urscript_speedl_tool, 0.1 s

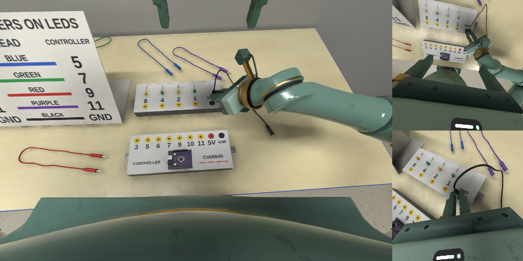R 61 389 290, -50 71 50, 71 0 70, 9. L 17 129 230, 0 100 0, 100 0 0, 110. Base. Head 0 66. Camera 473, 0 91 41, 100 0 0

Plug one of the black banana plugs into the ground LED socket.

speedl(in_tool([-0.022, 0.001, 0.014, 0.00, 0.00, 0.00]), a=5) # right
rq_move(255) # right
speedl(in_tool([0.000, 0.000, 0.000, 0.00, 0.00, 0.00]), a=5) # left
rq_move(0) # left
set_base([0.000, 0.000, 0.00])
set_head([0.00, 0.00])
